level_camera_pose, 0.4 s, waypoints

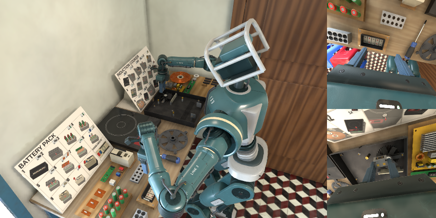R -48 964 1376, -4 99 -10, 40 11 91, 33. L -96 885 697, 0 100 1, 40 -1 91, 80. Base. Camera 1856, -3 64 77, 100 4 0
R488741594496599490540511591033 L476721424500600501540499591080 B500500500

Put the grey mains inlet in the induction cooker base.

R475745585495599489540512591000
